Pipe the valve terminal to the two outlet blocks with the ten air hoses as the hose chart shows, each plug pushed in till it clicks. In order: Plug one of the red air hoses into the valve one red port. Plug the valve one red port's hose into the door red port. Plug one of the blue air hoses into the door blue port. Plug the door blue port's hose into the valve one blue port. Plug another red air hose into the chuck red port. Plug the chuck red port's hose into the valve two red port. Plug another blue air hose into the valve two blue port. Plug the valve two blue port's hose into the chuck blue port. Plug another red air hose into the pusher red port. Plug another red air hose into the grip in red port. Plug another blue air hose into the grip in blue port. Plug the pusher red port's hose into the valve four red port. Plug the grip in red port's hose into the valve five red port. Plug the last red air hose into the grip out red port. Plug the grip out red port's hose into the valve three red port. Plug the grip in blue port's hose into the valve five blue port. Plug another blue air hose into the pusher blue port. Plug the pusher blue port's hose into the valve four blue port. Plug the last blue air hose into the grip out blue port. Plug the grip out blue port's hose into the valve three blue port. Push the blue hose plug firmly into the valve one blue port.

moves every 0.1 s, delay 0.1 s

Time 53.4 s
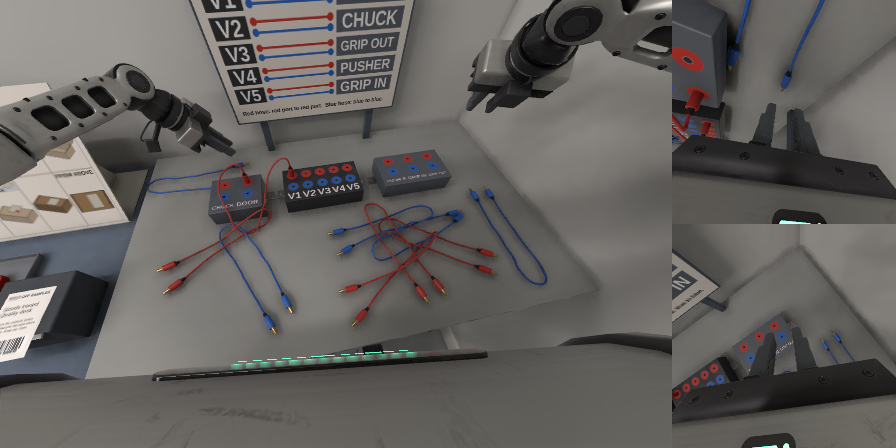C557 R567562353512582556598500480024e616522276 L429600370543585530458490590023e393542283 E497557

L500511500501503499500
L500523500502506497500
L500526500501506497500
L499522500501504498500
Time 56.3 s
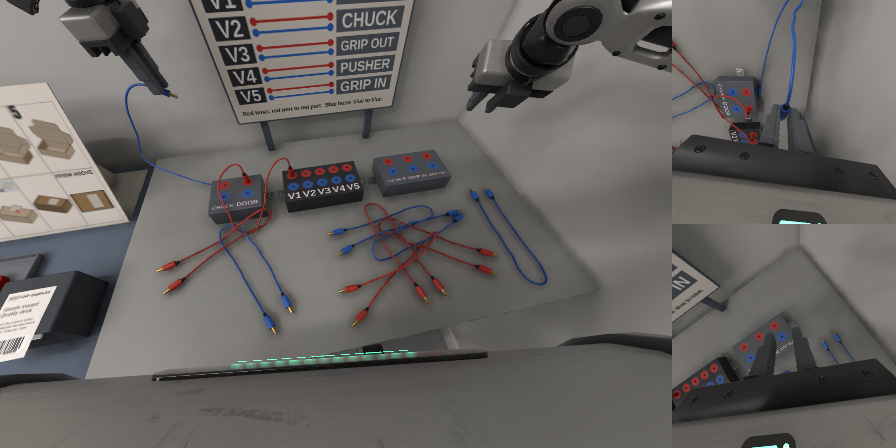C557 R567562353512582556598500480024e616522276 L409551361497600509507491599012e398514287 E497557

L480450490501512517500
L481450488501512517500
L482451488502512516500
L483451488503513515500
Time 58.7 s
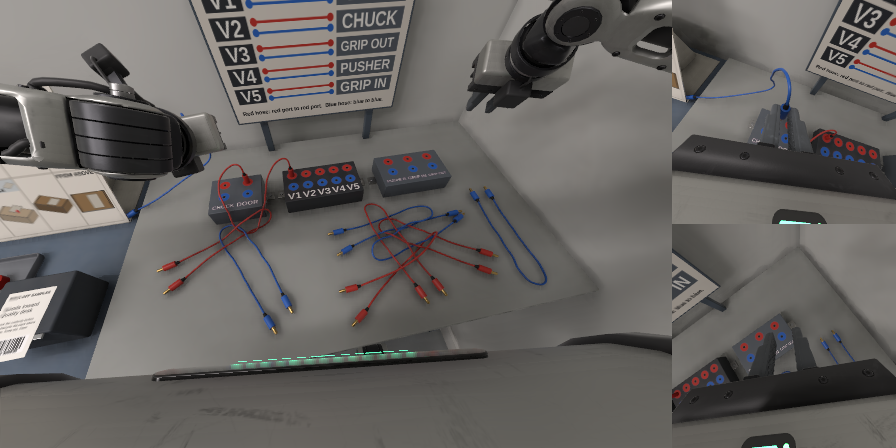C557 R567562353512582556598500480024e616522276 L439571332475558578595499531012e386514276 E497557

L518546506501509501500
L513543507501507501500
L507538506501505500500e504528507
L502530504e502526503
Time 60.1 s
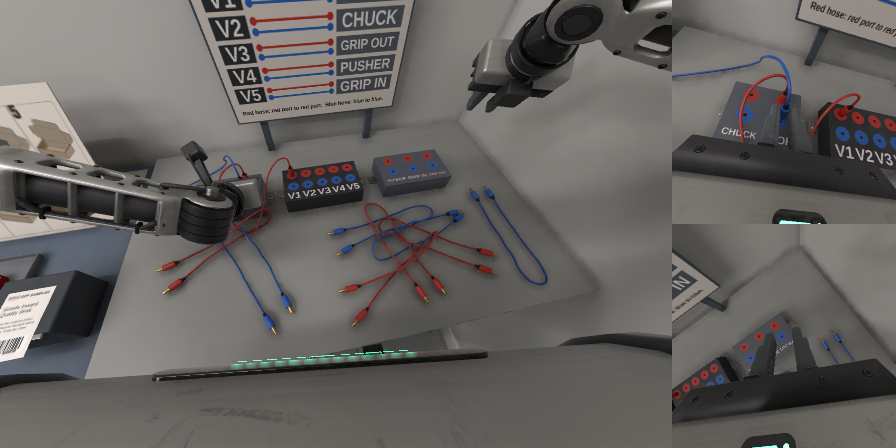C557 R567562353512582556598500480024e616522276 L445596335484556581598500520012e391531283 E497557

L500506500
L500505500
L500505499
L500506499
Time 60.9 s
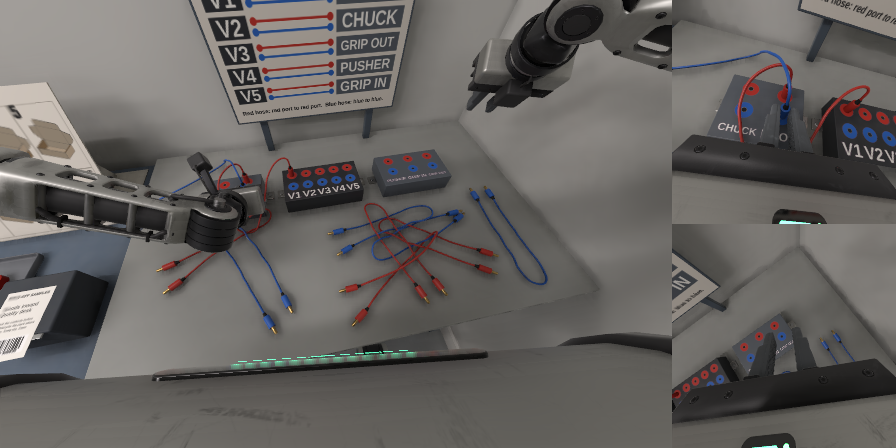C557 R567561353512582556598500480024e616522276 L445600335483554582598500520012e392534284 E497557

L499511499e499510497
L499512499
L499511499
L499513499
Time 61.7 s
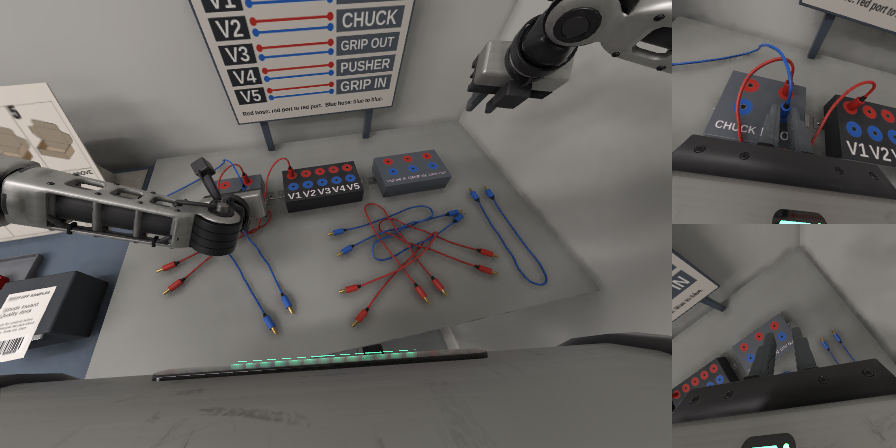C557 R567562353512582556598500480024e616522276 L445602335484555582598500520012e392536283 E497557

hold
hold
L499497499499500500500
L499496499
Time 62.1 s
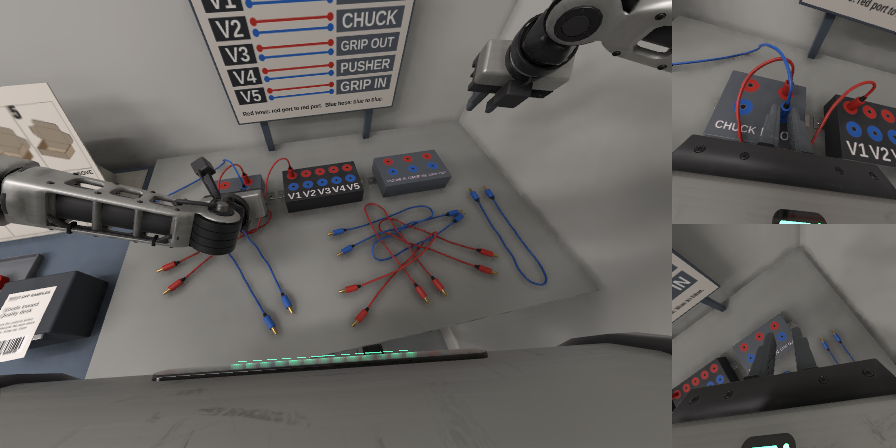C557 R567562353512582556598500480024e616522276 L445603335484556581598500520012e391536282 E497557

hold
hold
L500500499500500500500
hold
hold
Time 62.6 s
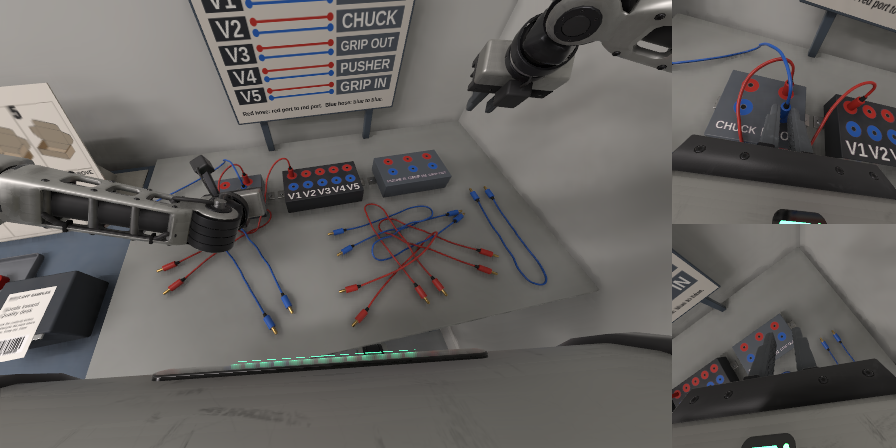C557 R567562353512582556598500480024e616522276 L445602335484557581598499519012e391536282 E497557

hold
L500500500
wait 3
L500500500500500500514
L500500500500500500511
hold
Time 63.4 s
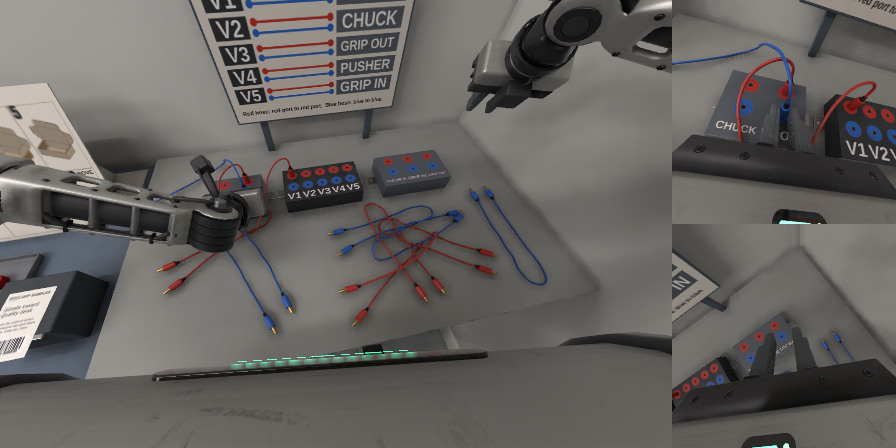C557 R567562353512582556598500480024e616522276 L445602335484557581598500520023e391536282 E497557

hold
L500497498
L501484488501500501500
L502471479501499501500
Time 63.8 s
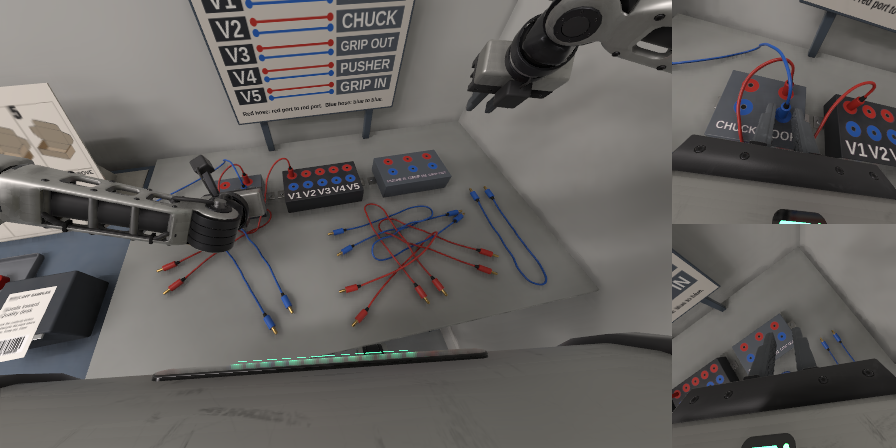C557 R567562353512582556598500480024e616522276 L445599333484556581598500519023e390535282 E497557

L501462476499494500500
L497457478496487499500
L489454486494481498500
L482452494493477497500e502473501
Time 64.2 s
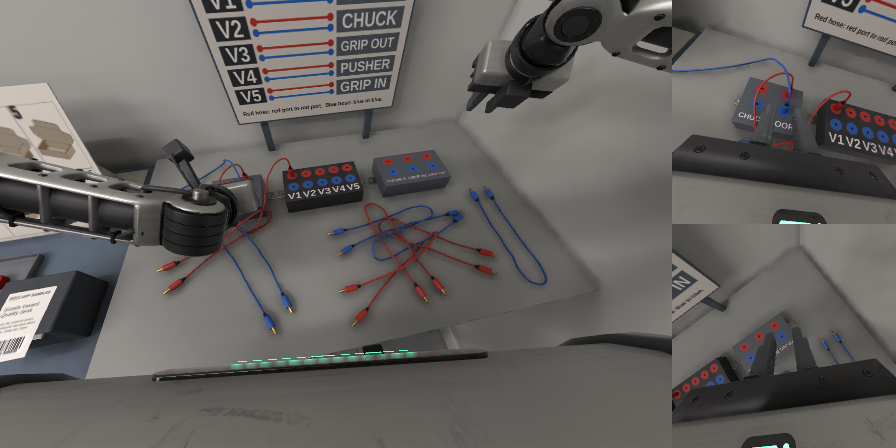C557 R567562353512582556598500480024e616522276 L444584324474559576595500532023e390528282 E497557

L476453501492474496500e500469498
L473457506492472495500e501465496
L470464509492471494500e502461493
L468471512493472493500e503463491
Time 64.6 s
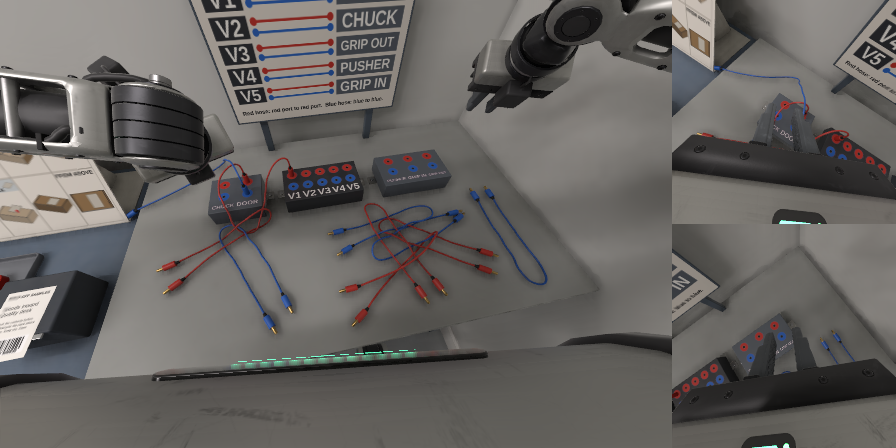C557 R567562353512582556598500480024e616522276 L433564325453569554575500566023e390512279 E497557

L466479516494472493500e502471491
L464486518495472492500e502484495
L464492519496472492500
L464499519497472491500
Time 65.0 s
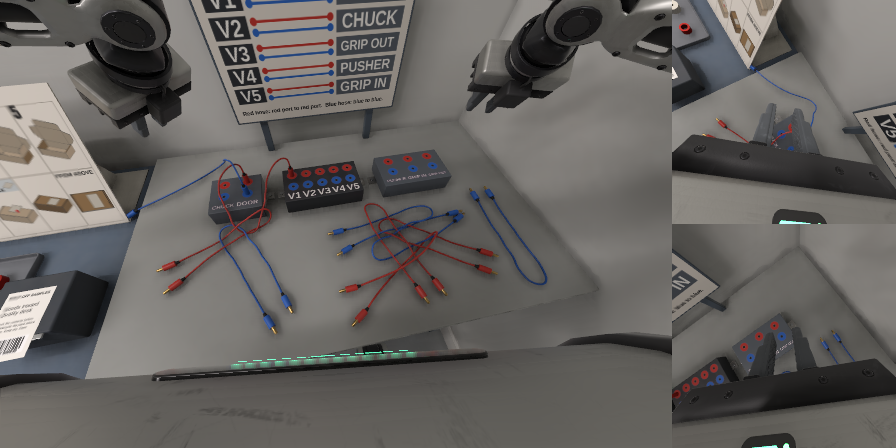C557 R567562353512582556598500480024e616522276 L418556332444579525541500591023e390505277 E497557

L465507519498472491500
L465513519499472491500
L467521519500473491500
L471529518501473491500
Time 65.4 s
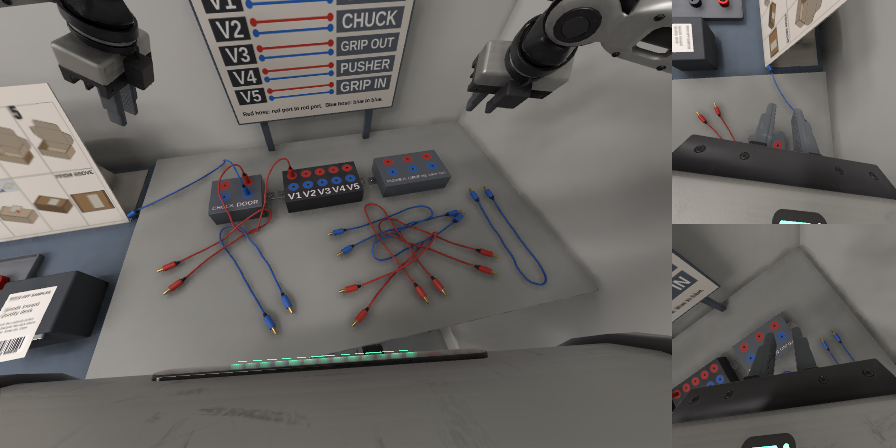C557 R567562353512582556598500480024e616522276 L402560341452587499498500600023e392510281 E497557

L479539514502473492500
L486546510504473492500e506522511
L493550505505474492500e503522507
L498550502505476493500e502524506
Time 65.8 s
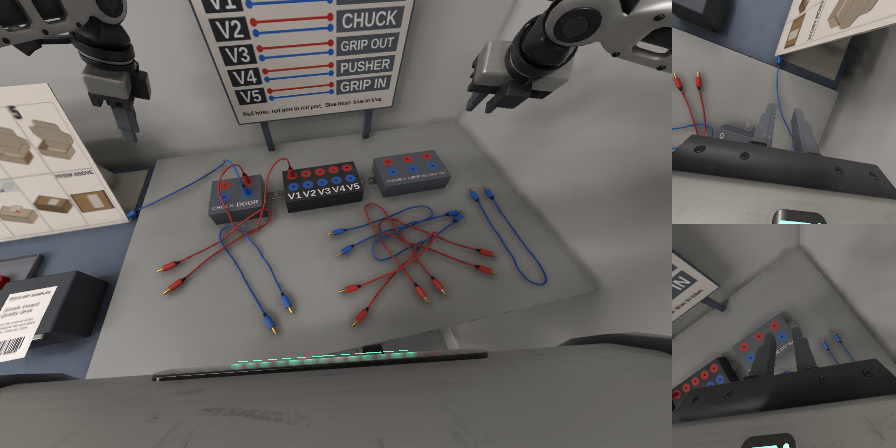C557 R567562353512582556598500480024e616522276 L394578346467593485458500591023e394520285 E497557

L500546501504480495500e501526503
L501540501503485496500
L501532500502491497500
L500523500502496499500
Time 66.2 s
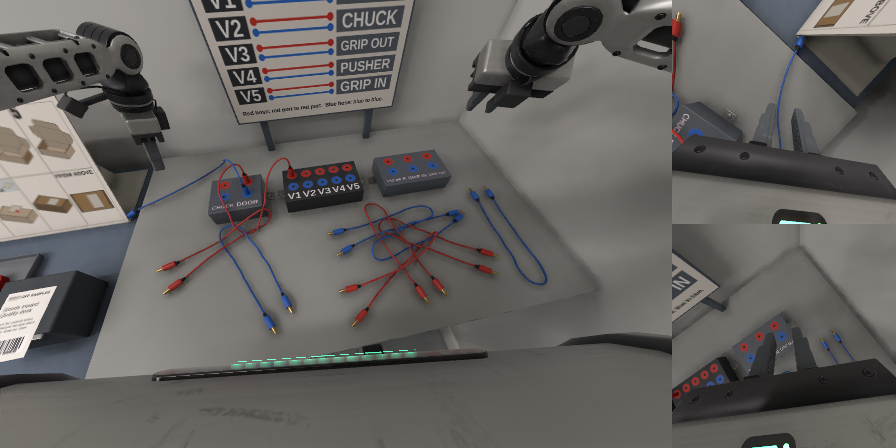C557 R567562353512582556598500480024e616522276 L394597346480596482434500575023e395530287 E497557

L500512500501499500500
hold
L500500500500500500500
hold
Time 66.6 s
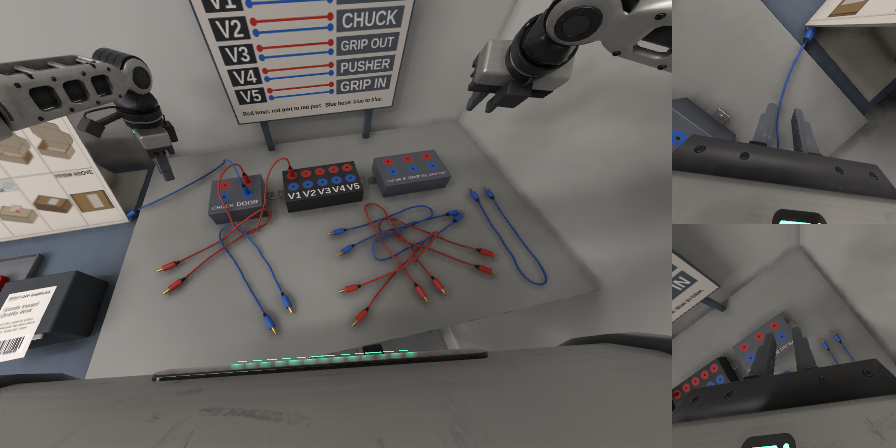C557 R567562353512582556598500480024e616522276 L394602346480596482433500574023e395531287 E497557

L500502500
L501512498
L502521497
L501523497
L501520498
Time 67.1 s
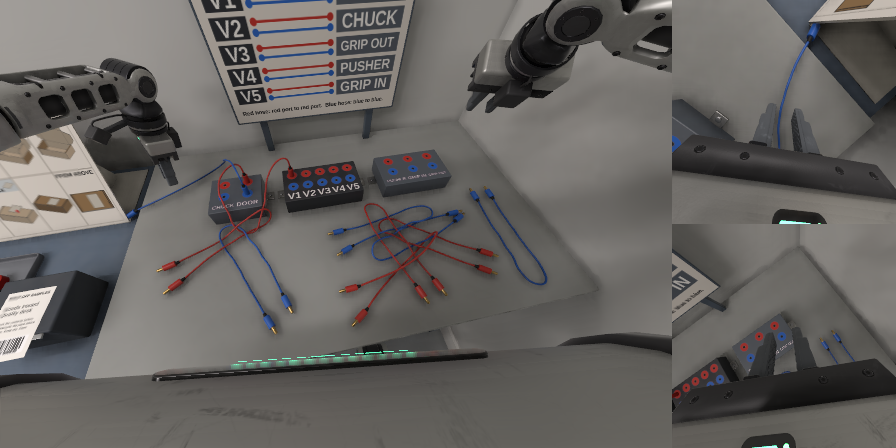C557 R567562353512582556598500480024e616522276 L395609345480596482433500574023e396535287 E497557

L501516498
L500511500
L500507500
L500504500
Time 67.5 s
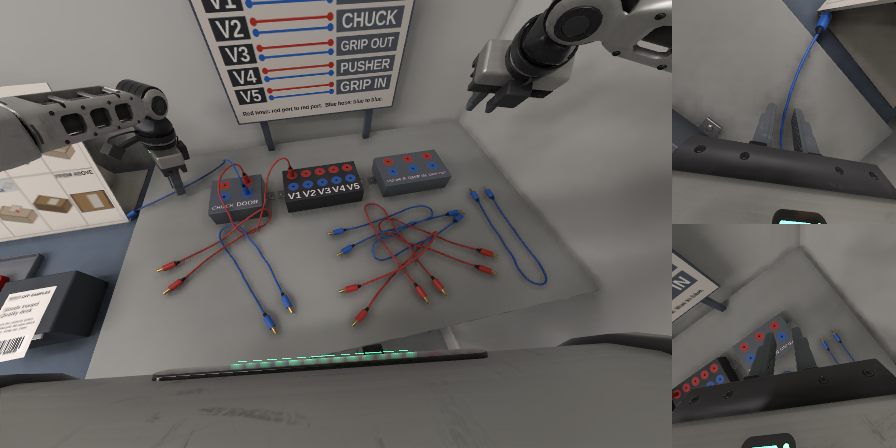C557 R567562353512582556598500480024e616522276 L395614345480596482433500574023e397538287 E497557

hold
hold
L500500500500500500477
hold
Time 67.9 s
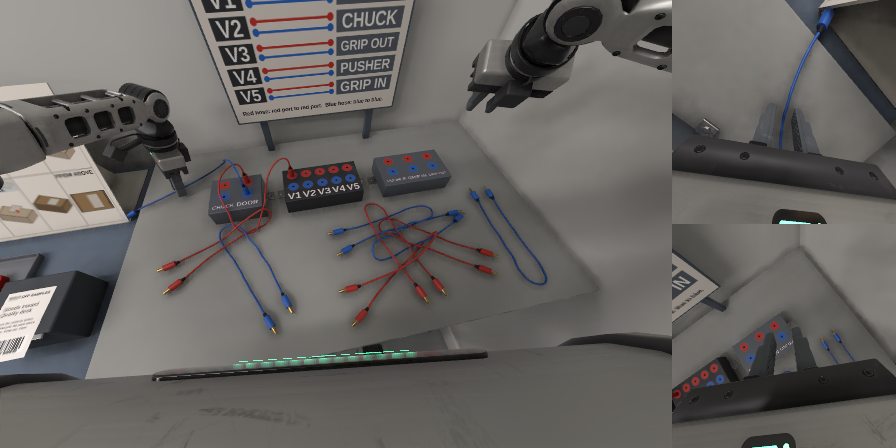C557 R567562353512582556598500480024e616522276 L395615345480596482433500574009e397538287 E497557

hold
hold
hold
L503496502
L506490505
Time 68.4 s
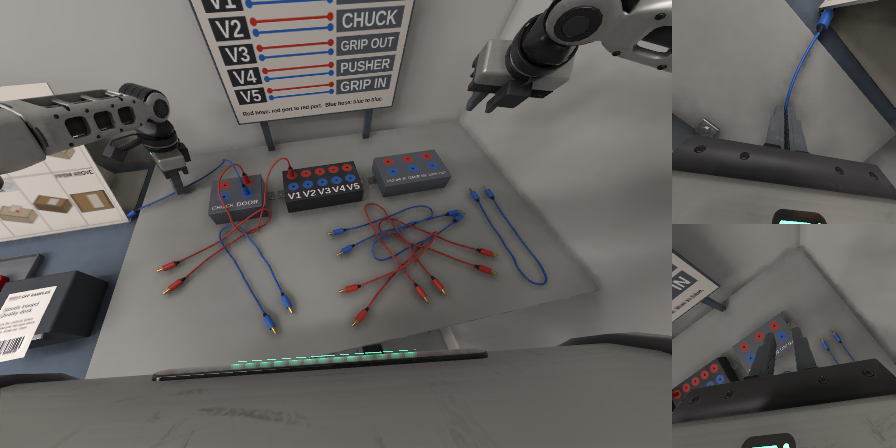C557 R567562353512582556598500480024e616522276 L395615345480596482433500574003e397538287 E497557

L511487509
L516488512
L521492515
L524495516
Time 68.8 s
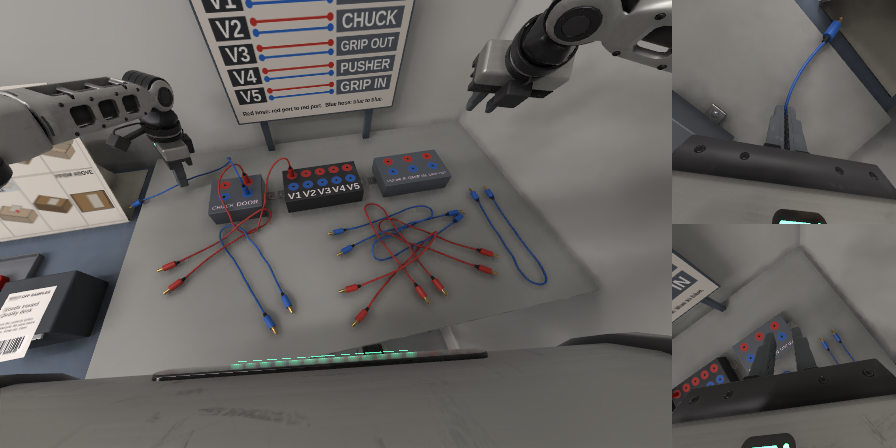C557 R567562353512582556598500480024e616522276 L402609350481596482433500574003e403537291 E497557

L524502514e525501514
L522511511
L519514509
L516514507
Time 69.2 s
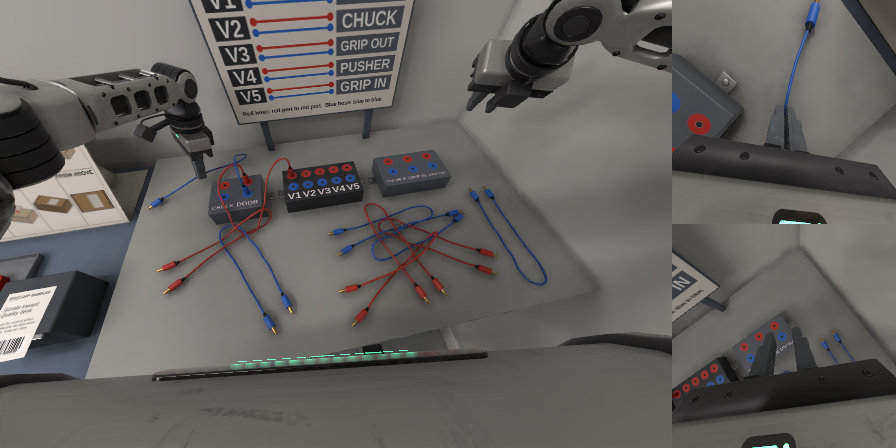C557 R567562353512582556598500480024e616522276 L411613355481596482433500574003e414539297 E497557

L510509505
hold
hold
hold
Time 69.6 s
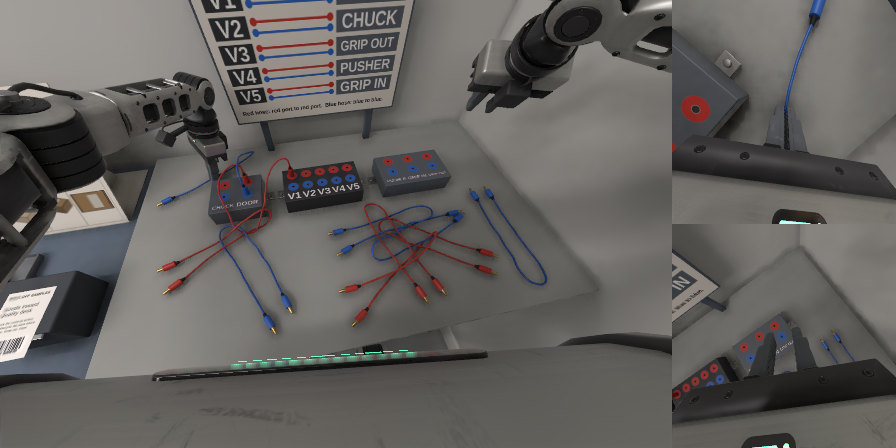C557 R567562353512582556598500480024e616522276 L414615357480596482433500574003e417541298 E497557

L500500500
L500500500500500500520
hold
hold
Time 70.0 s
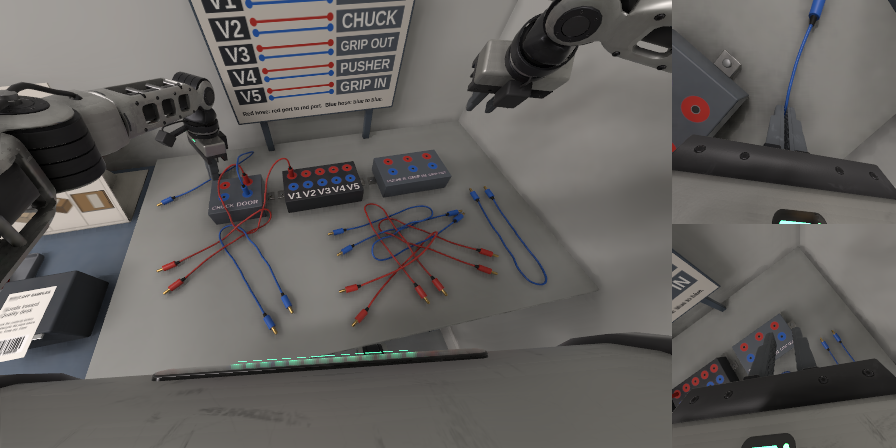C557 R567562353512582556598500480024e616522276 L414615357480596482433500574023e417541298 E497557

hold
hold
L500491500
L499477500500499500500
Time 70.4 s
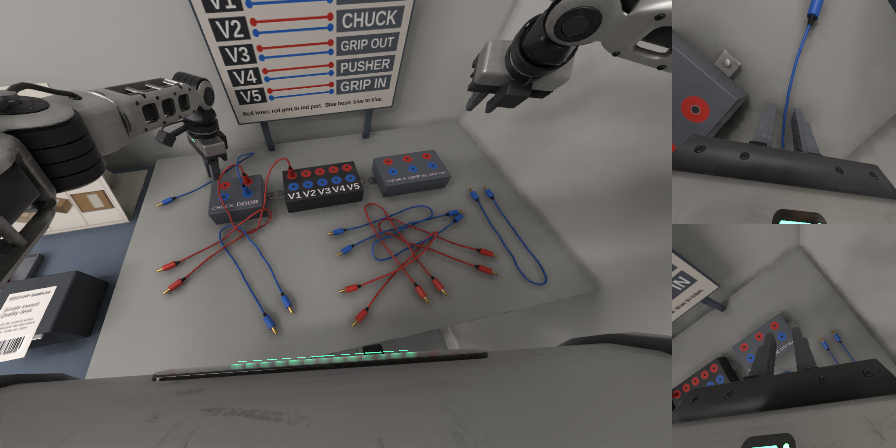C557 R567562353512582556598500480024e616522276 L414615357480596482433500574023e417540298 E497557

L499467500502492498500
L500466499505481495500
L501468498507474495500
L500472499507471495500e477484488
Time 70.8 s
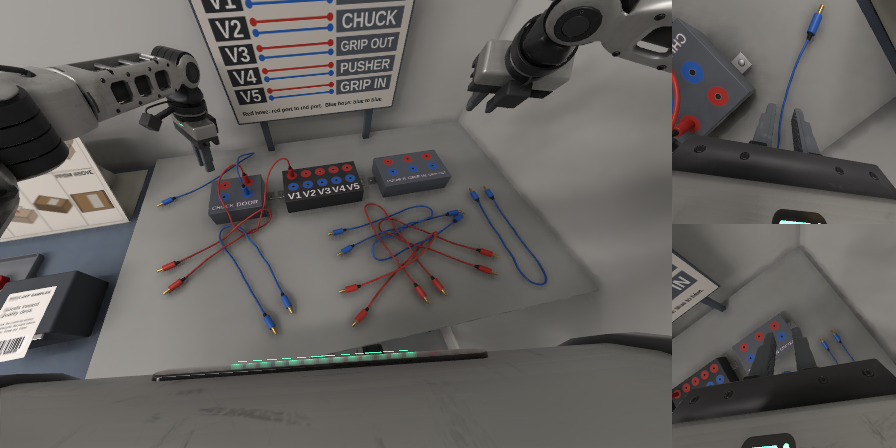C557 R567562353512582556598500480024e616522276 L414601357488598485420499560023e407533294 E497557

L500474499508471495500e477483488
L498476500508471497500
L497477500509472498500
L495479499509472499500
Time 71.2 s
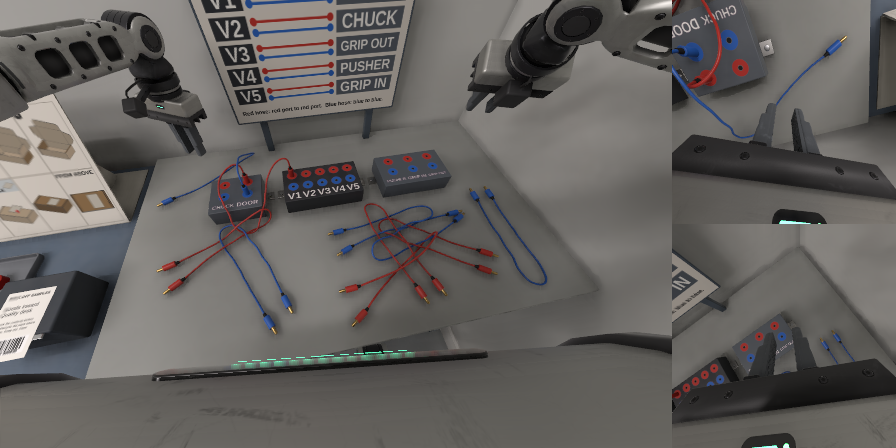C557 R567562353512582556598500480024e616522276 L413588356499600496401499514023e398526288 E497557

L494480498509471499500
L494480498509471500500
L494480498509472502500
L493481497508472503500
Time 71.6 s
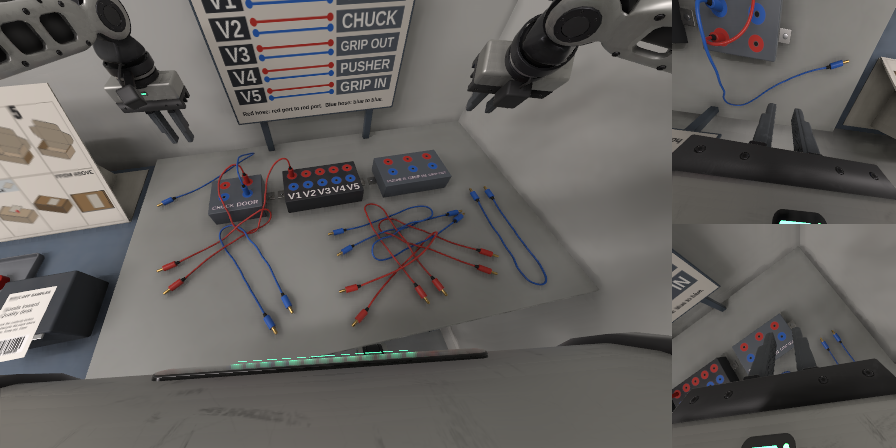C557 R567562353512582556598500480024e616522276 L411580356498600508403500476023e390523282 E497557

L491482495508471503500e490488488
L488483494508471504500
L486486492507472505500
L485490491506472506500
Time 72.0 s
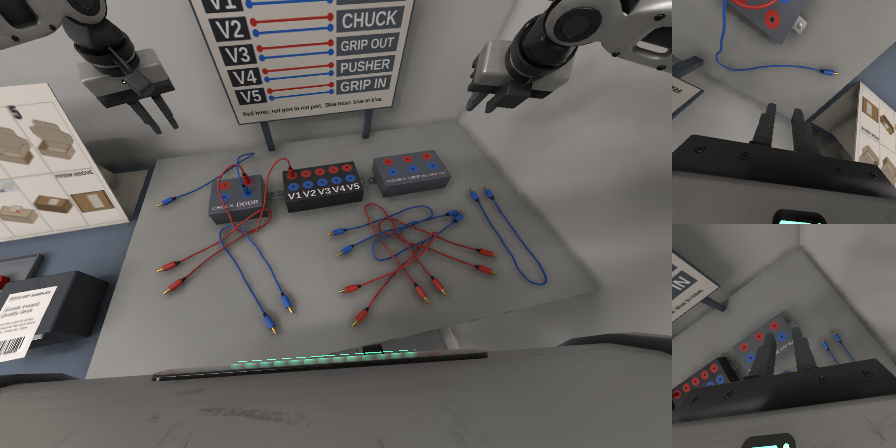C557 R567562353512582556598500480024e616522276 L406573353486598517422500437023e386519277 E497557

L484496489505471507500
L482502488505471507500
L483508488504471508500
L485513488503472509500e504500505
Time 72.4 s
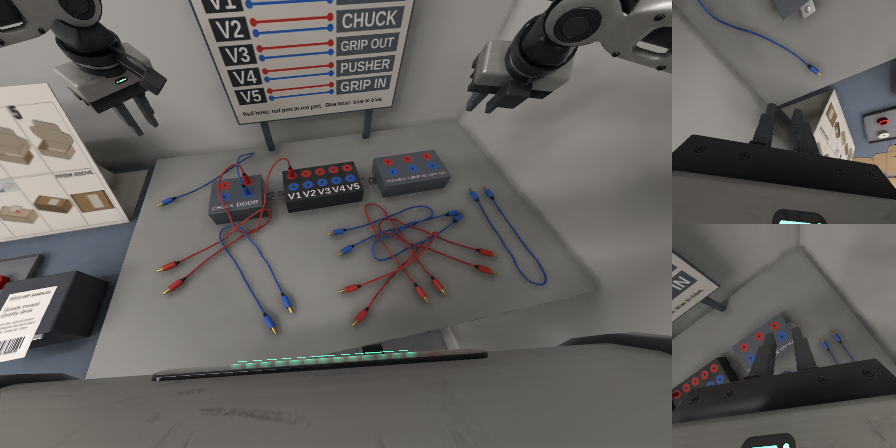C557 R567562353512582556598500480024e616522276 L399572348469594515456500410023e385519275 E497557

L487516490502472509500
L488517492502471509500
L489519491501471509500
L491521490499472509500
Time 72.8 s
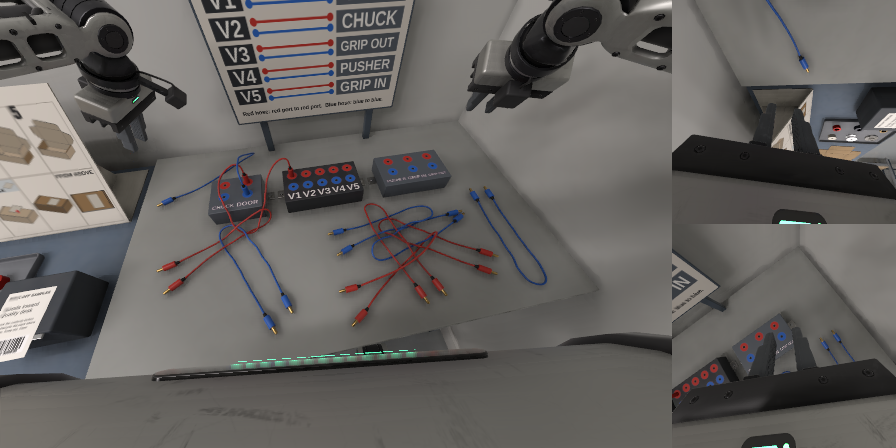C557 R567562353512582556598500480024e616522276 L393580343451587498504500400023e389521280 E497557

L492522490498472509500
L493523491498472509500
L495526492497472508500e524516521
L497528492496472508500
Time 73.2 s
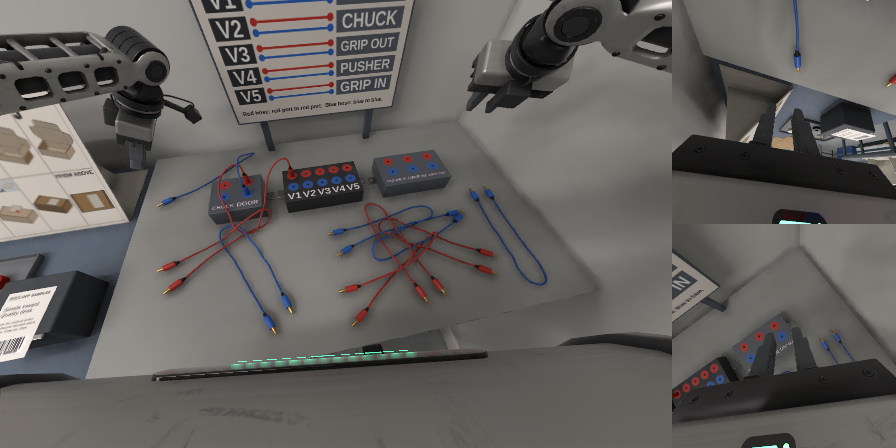C557 R567562353512582556598500480024e616522276 L390589340446581475541499409023e398528288 E497557

L498526494496478506500
L499523496498488503500
L500515499499495502500
L500506500
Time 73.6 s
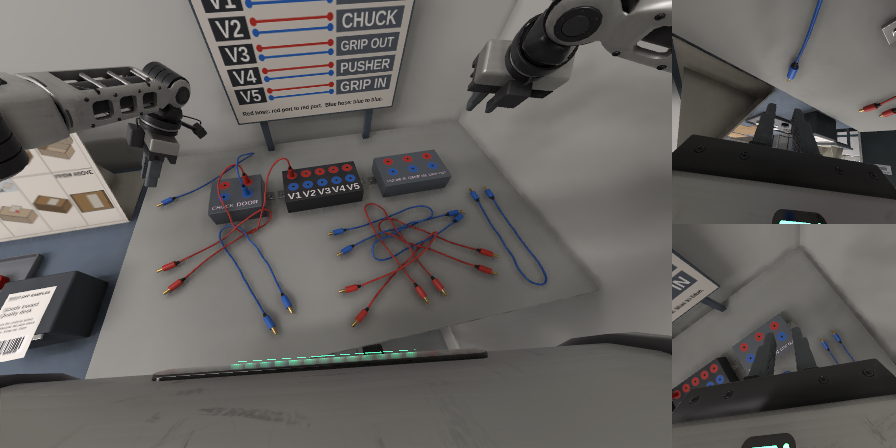C557 R567562353512582556598500480024e616522276 L389600337450575457565499424023e407536294 E497557

hold
hold
hold
L500502501
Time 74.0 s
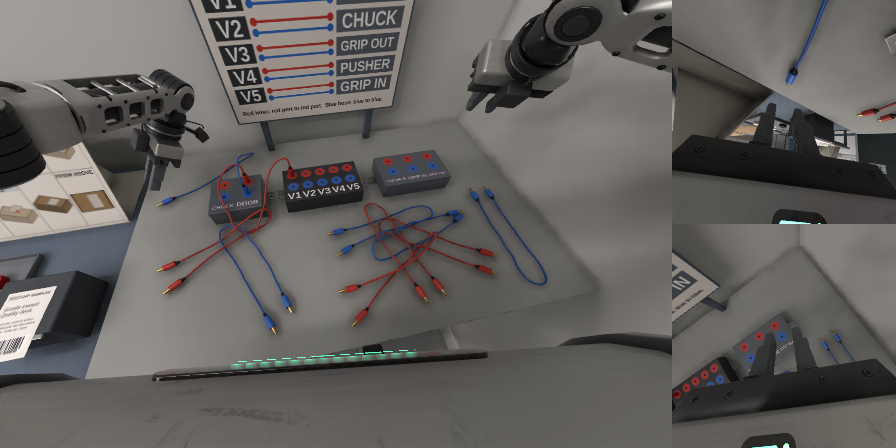C557 R567562353512582556598500480024e616522276 L389600337450575456565500424023e407536294 E497557

L502511500501502499500
L503522500502503498500
L503525499501503498500
L503523500501503499500
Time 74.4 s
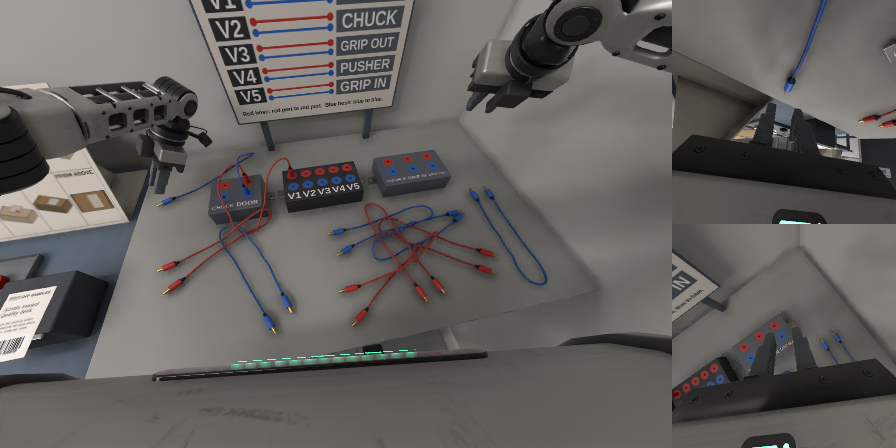C557 R567562353512582556598500480024e616522276 L390607337450576459563500422023e407540293 E497557

L502517500
L500512500
L500508500
L500504500
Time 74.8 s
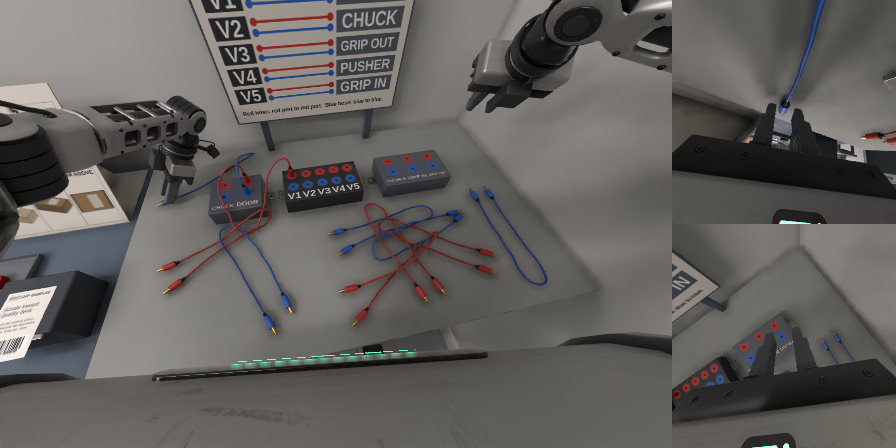C557 R567562353512582556598500480024e616522276 L391614337449577461561500421023e408543293 E497557

L500501500
hold
hold
L500500500500500500477
hold
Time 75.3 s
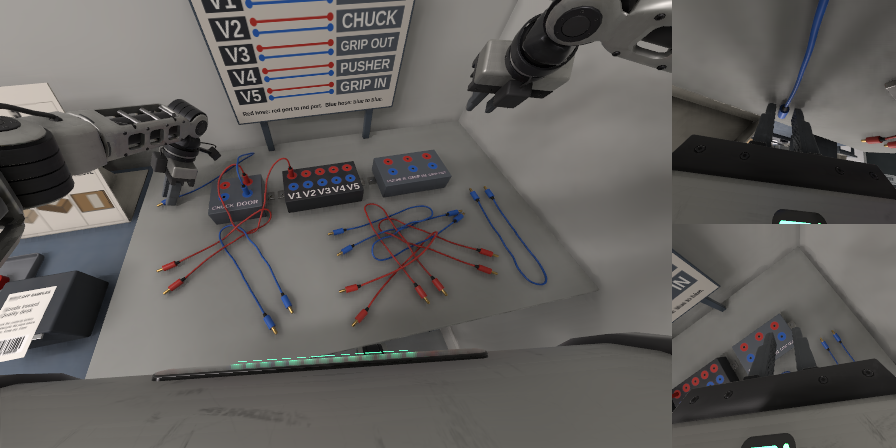C557 R567562353512582556598500480024e616522276 L391614337449577461561500421012e409543293 E497557

hold
hold
L500493500500501500500
L500480500500504500500
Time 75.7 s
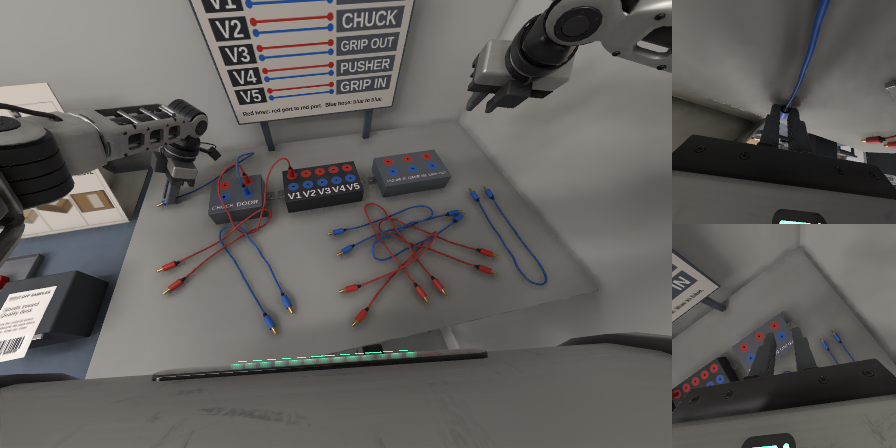C557 R567562353512582556598500480024e616522276 L391612337449577462560500420012e408542293 E497557

L499469501500511499500e480474493
L499464502501520498500
L500463503501526498500
L500465504500528498500
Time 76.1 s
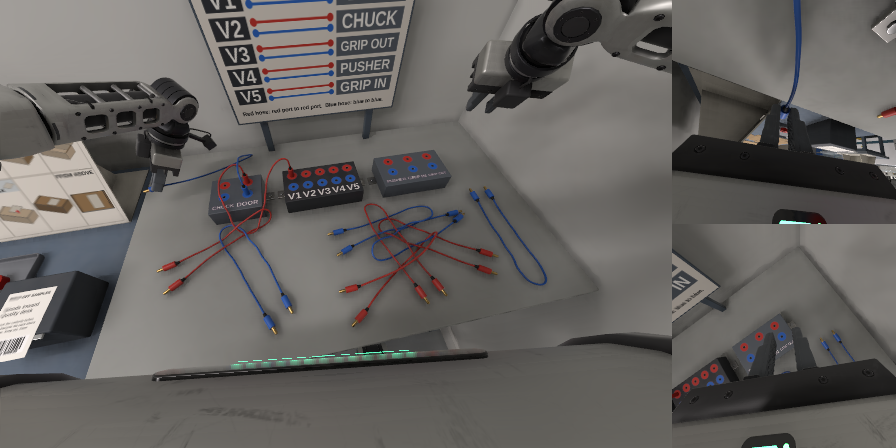C557 R567562353512582556598500480024e616522276 L390596338441579481531500405012e397530288 E497557

L501468504500528497500
L502469505500529497500
L502470505500529497500e480479477
L504472503499528496500
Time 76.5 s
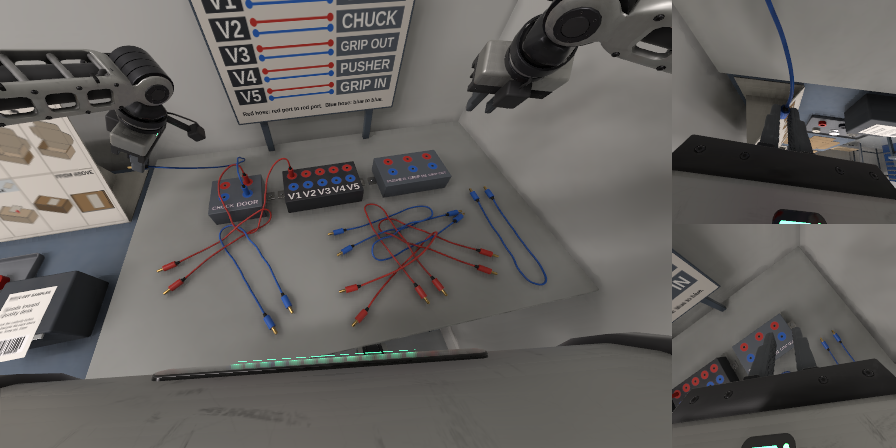C557 R567562353512582556598500480024e616522276 L391584340441581505492500400012e387521278 E497557

L506474502499528496500
L508474503499529496500
L511475503498529496500
L513478502497529496500
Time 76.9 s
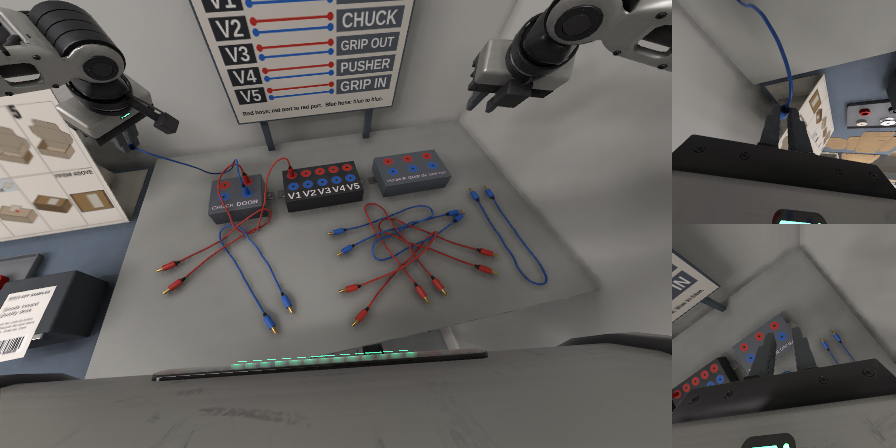C557 R567562353512582556598500480024e616522276 L395573341454585526450500413012e380517268 E497557

L516480501496528496500
L518483499496528496500e493494485
L521485498495529496500
L523488497494529496500
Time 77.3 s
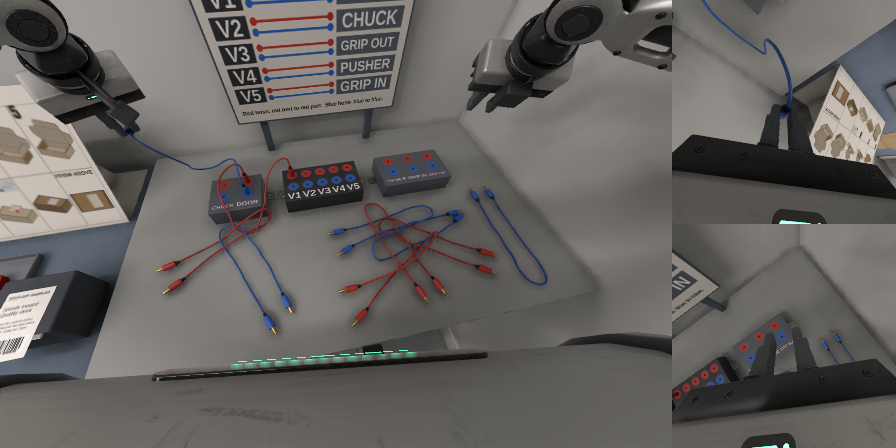C557 R567562353512582556598500480024e616522276 L403565341473589537418499443012e376515261 E497557

L524491497494528497500
L525493497494528497500
L525495496493529498500
L525497496493529499500
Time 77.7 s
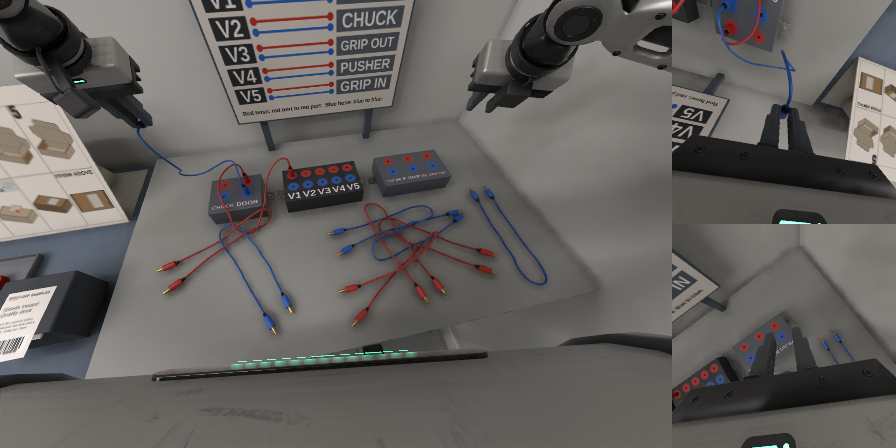C557 R567562353512582556598500480024e616522276 L414561340493593536401499483012e376515261 E497557

L525497496492528500500e506495510
L524498495492528500500e507493511
L524499494492528501500
L523500493492528502500
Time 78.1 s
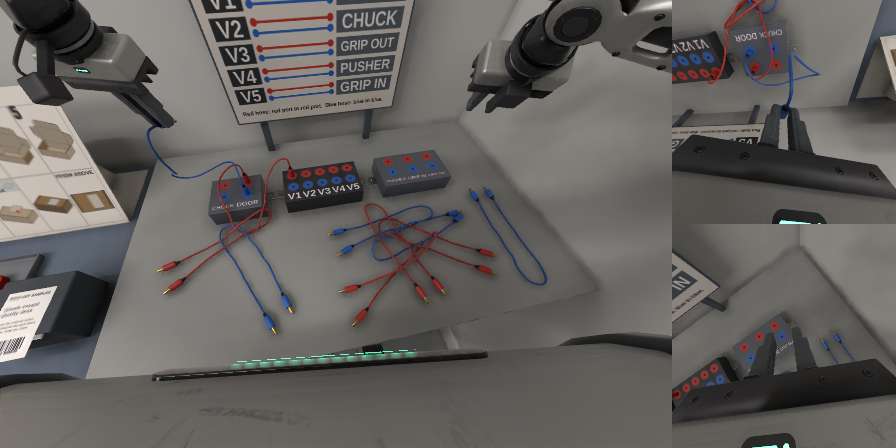C557 R567562353512582556598500480024e616523276 L424561337506597524403500526012e379513265 E497557

L522500494492528503500
L521499495492528504500
L521500495492528506500
L522500495493527506500
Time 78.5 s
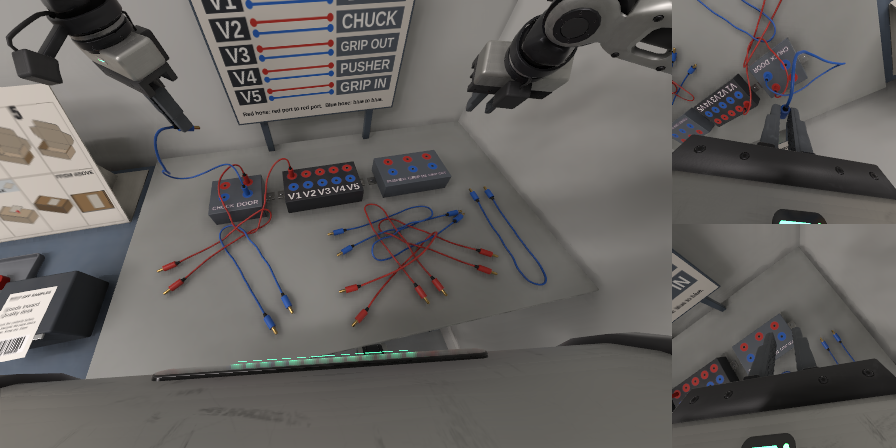C557 R567562353512582556598500480024e616523276 L434561335507599509423500564012e385512274 E497557

L521500495494527507500e519492519
L520500495494528508500e521491519
L520499496495527509500e522492518
L519500496496527509500e522493517
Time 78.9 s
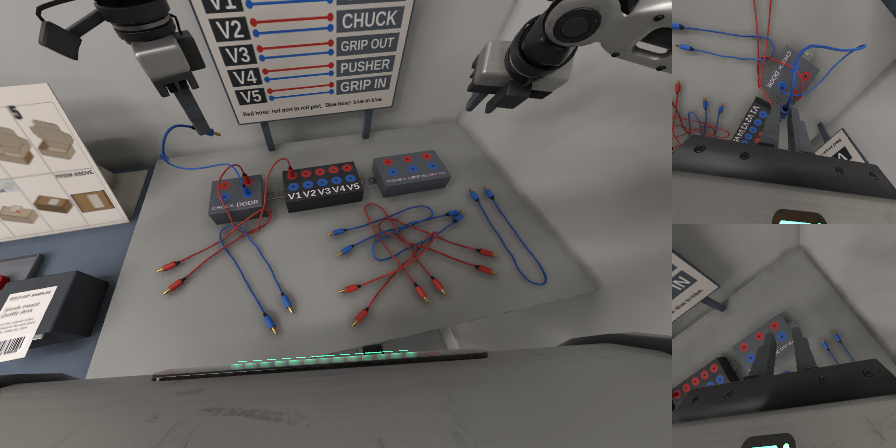C557 R567562353512582556598500480024e616522276 L443560333497600499456499590012e394508282 E497557

L519500496496527510500
L520501496497527511500
L520502497499527511500
L520503498500527511500
